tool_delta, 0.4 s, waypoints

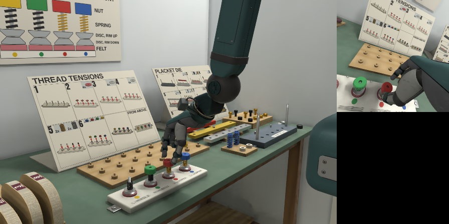R 3 269 742, -28 95 -12, -44 -2 90, 23, tips 15 21 124, 15 74 125, 6 43 73. Camera 341, 0 20 98, 100 0 0

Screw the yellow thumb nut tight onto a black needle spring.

R425613464498482501501t500500500i500500500m500500501
